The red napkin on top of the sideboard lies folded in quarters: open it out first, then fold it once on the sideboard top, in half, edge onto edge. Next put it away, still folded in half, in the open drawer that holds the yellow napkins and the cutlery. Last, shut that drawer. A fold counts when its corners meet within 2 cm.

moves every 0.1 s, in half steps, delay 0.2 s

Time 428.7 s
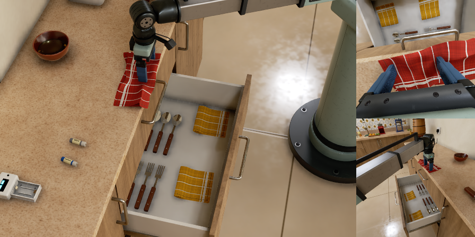C552 R474834567500600500476500403094e498779575

R504476499
R502462496500500500490
R498450488500500500460
R495442478500498500460
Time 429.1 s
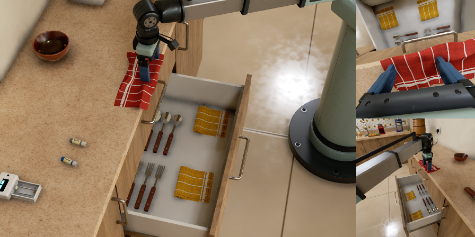C552 R476831566500600500473500404094e499775575

R492442468500498500460
R490442459500498500500
R493452462500498500460
R494464471500498500460
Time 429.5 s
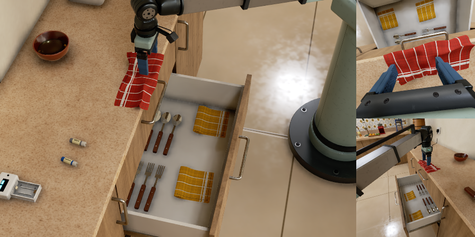C552 R475819561500600500474500403080e497765569

R497480484500500500460
R498494494500500500463
R499500498
R500500500
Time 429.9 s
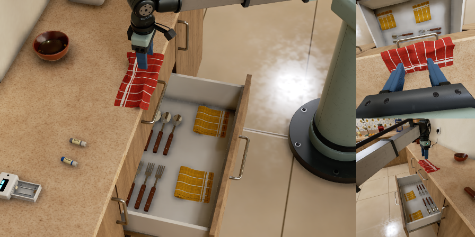C552 R473813556500600500475500403044e496760566

hold
hold
R506504498506490508530
R512508498514478514500
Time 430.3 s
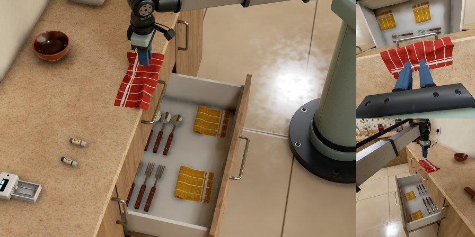C552 R473813556500600500475500403020e496760566

R516510497518472519500
R513508497516472520500
R515508496516472520500
R513510497518472519500
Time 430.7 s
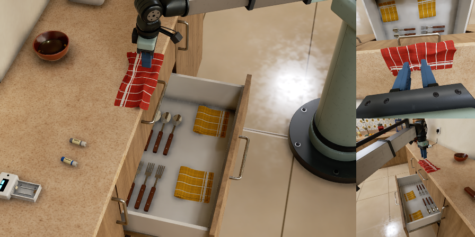C552 R476814556489599509489507401036e506762561

R514510499518472519500
R515508496518472519500
R516508497516472520500
R515510496515472519500
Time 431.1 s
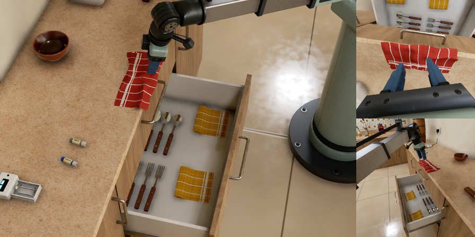C552 R479816555473595517507519402050e517766557

R516510497515472519500
R513510497518474519500
R515510496518474519500
R515508496516472520500
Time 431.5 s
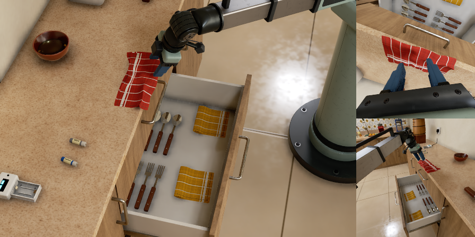C552 R481818555457588520523532408050e529772555

R514508499516472520500
R514510499516472520500
R513512497518472519500
R513510497518474519500
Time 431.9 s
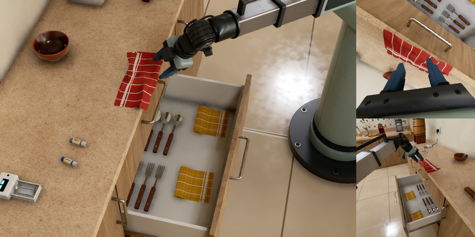C552 R484820554442579521534547419050e540779555

R509510498521478519500
R507514499525482518500
R503514497528486519500
R502516499528488519500
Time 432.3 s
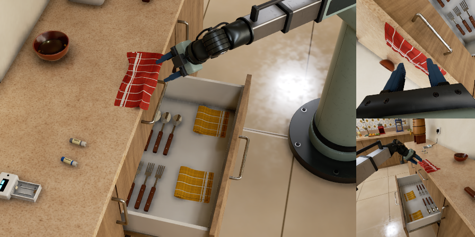C552 R487822554428567520540563433050e549787556

R500516500529488520500
R500516500531486519500
R500516500531488519500
R500518500531488519500
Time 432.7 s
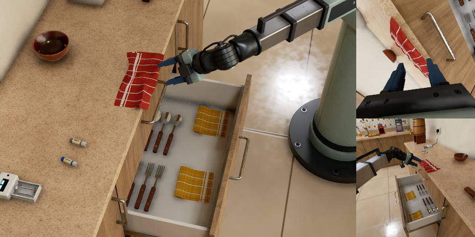C552 R487826553418552525536580452050e555797553

R500516500529488520500
R501516502529488517500
R500516500529488517500
R500516500529488517500
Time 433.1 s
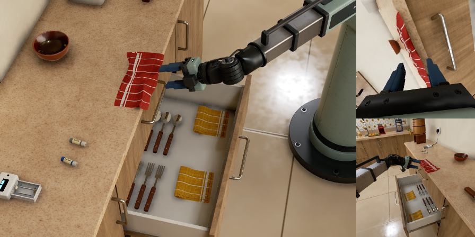C552 R487829553410535527528592473050e559808553

R500514500524490517500
R502510499517492512500
hold
hold
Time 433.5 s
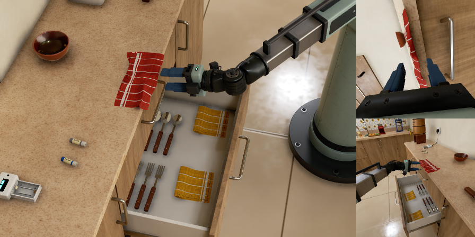C552 R487832553405519525518598493050e561818554

R500500500500500500500
hold
R498500501500500500480
R488502504
R475502507
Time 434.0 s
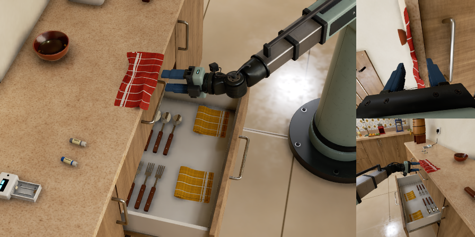C552 R487832553405517524517598496050e561819554

R471504508
R474502506
R478502505
R481500505
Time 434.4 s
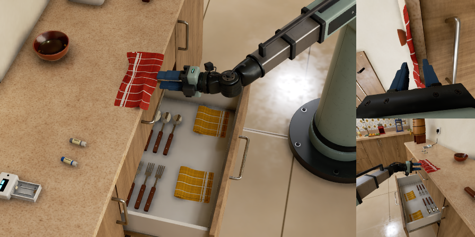C552 R482833555405517524517598496030e557819555

R485500504
R490500503
hold
R497500500
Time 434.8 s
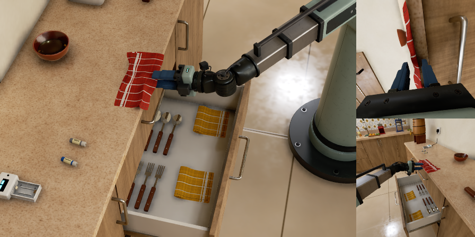C552 R479833555405517525517598496030e554819556

hold
hold
R500500500500500500470
hold
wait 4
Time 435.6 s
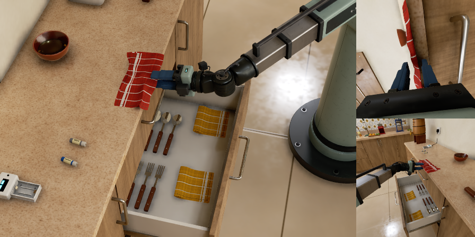C552 R478833555405517524517598496026e553819556

hold
hold
hold
hold
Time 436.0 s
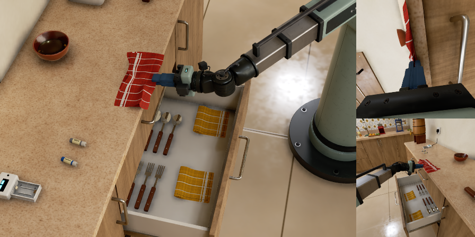C552 R478833555405517524517598496002e553819556

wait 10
R497482503496500485500
R494466502493500469500
R493456503490500462500
R491458502490500462500
